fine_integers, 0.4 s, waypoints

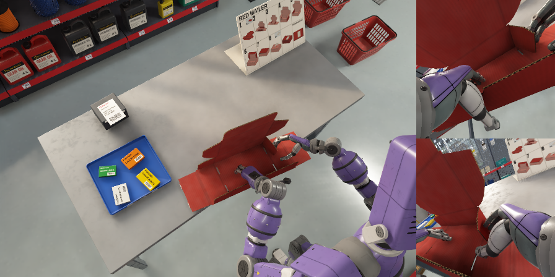R 468 -124 42, 11 84 -53, 99 -14 -3, 52, tips 15 13 124, 21 80 125, 4 80 125, -12 81 122. L 443 57 17, 0 1 -100, -100 4 0, 96, tips 16 8 122, 21 -106 124, 4 -106 125, -13 -107 122. Base. Camera 266 486 1235, 32 -29 -90, -58 -81 6
46842,-12401,4219,-17418,-14878,-9417,5169,1549,1339,12431,2105,7973,12478,439,8042,12538,-1244,8071,12187,44315,5724,1678,-21688,22621,41,9600,1576,804,12235,2124,-10576,12420,397,-10640,12536,-1251,-10687,12185,0,0,0

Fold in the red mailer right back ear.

46909,-11266,4105,-17338,-14861,-9328,5127,1563,1326,12430,2093,7892,12534,443,8051,12537,-1241,8089,12188,43960,5684,540,-21830,23057,603,9600,1613,824,12252,2118,-10607,12430,595,-10075,12769,-1245,-10683,12189,-16,-9,2
